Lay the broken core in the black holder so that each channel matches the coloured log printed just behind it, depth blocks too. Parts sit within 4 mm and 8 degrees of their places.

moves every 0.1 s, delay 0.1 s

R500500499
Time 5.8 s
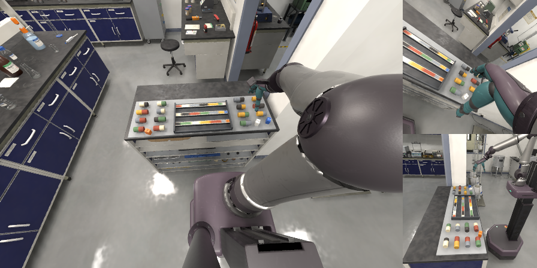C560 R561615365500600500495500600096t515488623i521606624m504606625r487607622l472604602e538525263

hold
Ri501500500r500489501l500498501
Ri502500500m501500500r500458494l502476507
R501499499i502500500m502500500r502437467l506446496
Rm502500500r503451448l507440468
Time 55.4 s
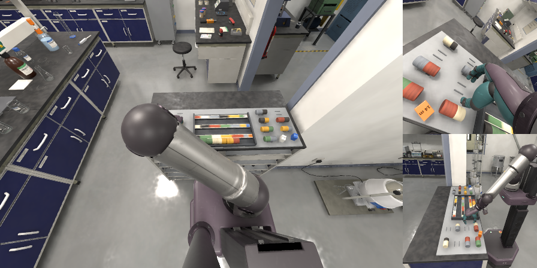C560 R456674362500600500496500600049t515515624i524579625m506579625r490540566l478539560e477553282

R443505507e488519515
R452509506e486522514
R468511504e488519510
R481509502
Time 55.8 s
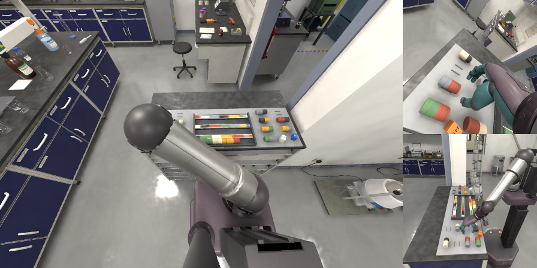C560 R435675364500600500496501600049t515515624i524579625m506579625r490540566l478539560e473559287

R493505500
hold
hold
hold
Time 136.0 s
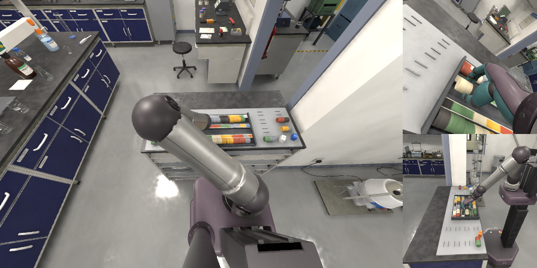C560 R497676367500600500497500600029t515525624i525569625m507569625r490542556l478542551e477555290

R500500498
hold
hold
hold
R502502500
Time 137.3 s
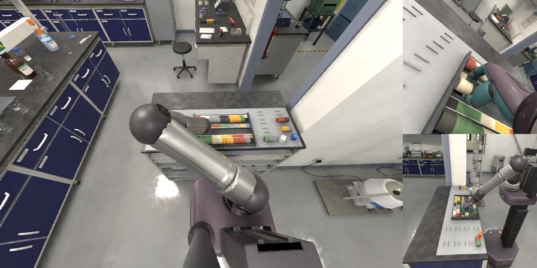C560 R497686367500600500496500600029t515525624i525569625m507569625r490542556l478542551e471565293

R499502499
hold
hold
hold
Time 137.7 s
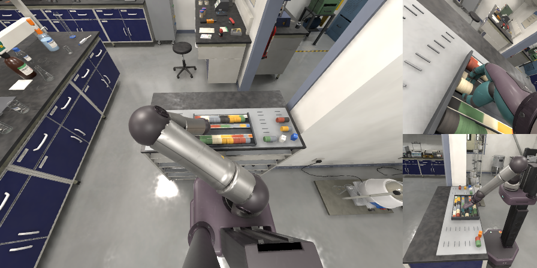C560 R496687367500600500496500600029t515525624i525569625m507569625r490542556l478542551e470567293

R501500499t503523493i498488497m499488496
Rt501508498i499496499m500496499
Rt500499500i500501500m500501500
R501498499t500497500i500503500m500503500
R501491499t500496500i500505500m500505500e505492497
R503482499t500491500i500510500m500510500r500500503l500498503e512481496
R510470500i500507500m499507500r500499504l500499503e524467496
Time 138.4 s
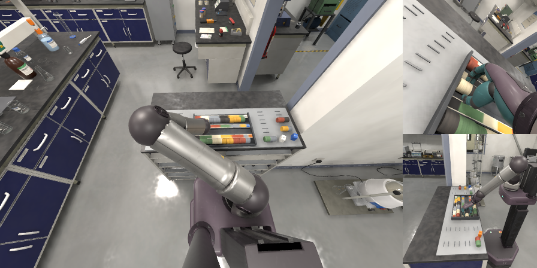C560 R496686367500600500496500600036t515521624i524572625m507573625r490542556l478542551e470567293

R519463502t500496500m499503500r500498507l501498505e534459499
R534469505i499500500r500500504l501499503e534468508
R547481507r500500503l500500502e528483518
R558493508r500500502l500500502e522497529
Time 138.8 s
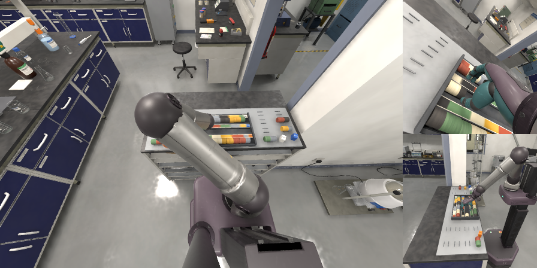C560 R502675368500600500495500600050t515514624i524579625m506579625r490541562l479540556e479555293

R563498509r500500502e521504535
R566499509r500500502l500500502e523507539
R567500509e526508540
R567499509r500499501l501500501e530509540
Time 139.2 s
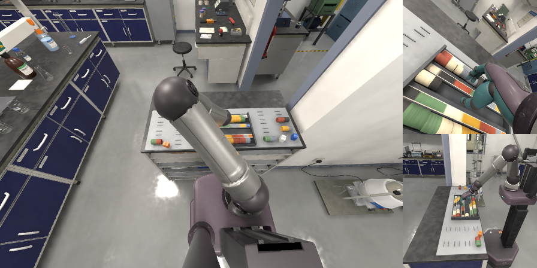C560 R522674371500600500496500600049t515514624i524579625m506579625r490541565l478540558e487555304

R568500509e533511540
R567499510e535512538
R567499509l500499501e537513536
R567499509e539514534
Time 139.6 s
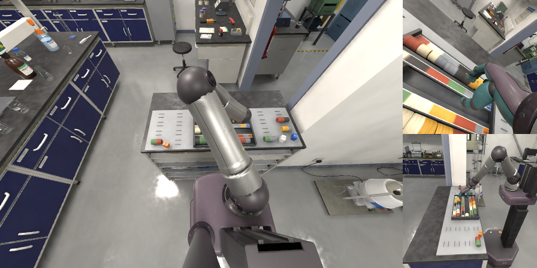C560 R546674375500600500495500600049t515514624i523579625m506579625r490540566l479540559e498558318

R567499509e542515532
R567500510e543517530
R567500510e545518527
R567500509e546519524
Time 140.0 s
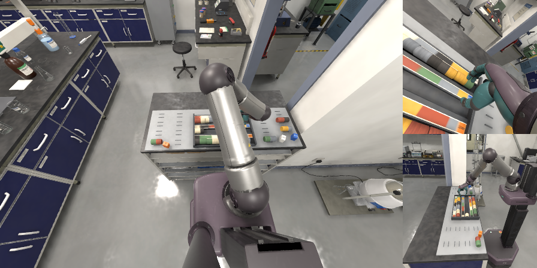C560 R569674379500600500495500600049t515514624i523579625m506579625r490540566l478539560e512563330

R567499509e547519521
R567499509e547520518
R566499509e548522516
R566500509
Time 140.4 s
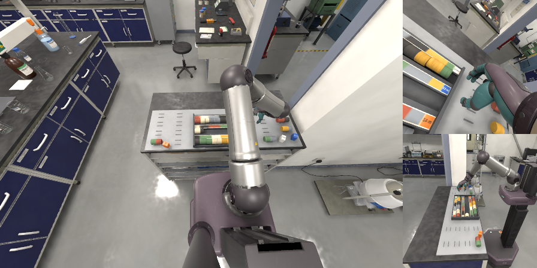C560 R592674383500600500496500600049t515514624i523579625m506579625r490540566l478539560e529570338

R566499509500500500500
R566499510
R566499510
R565500509
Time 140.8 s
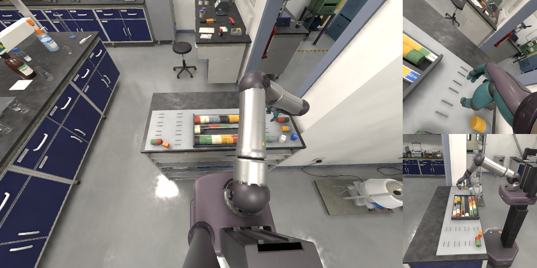C560 R615674387500600499495501600049t515514624i523579625m506579625r490540566l478539560e546578342

R563501508
R555506507
R545510506
R530512504
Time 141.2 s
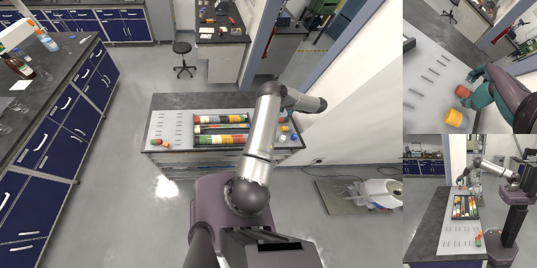C560 R637675390500600499495501600049t515514624i523579625m506579625r490540566l478539560e565588341

R517509502
R507505501
hold
hold
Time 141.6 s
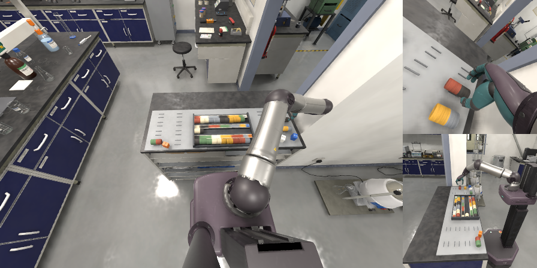C560 R645678392499600500495500600049t515514624i523579625m506579625r490540566l478539560e573594339

hold
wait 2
R498498499
R497498499
hold
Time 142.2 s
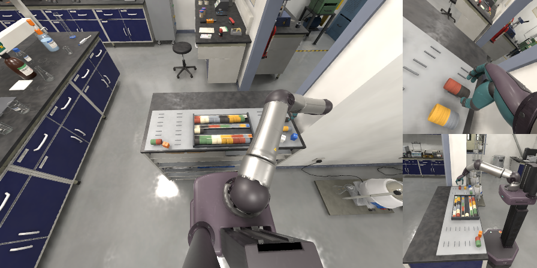C560 R646678392500600500496500600049t515514624i523579625m506579625r490540566l478539560e573594339

hold
hold
R497501499t500501500
R494504499500501500500t500506500i500497500m500497500l501500499
R492511499t500503500m500498500l501500500
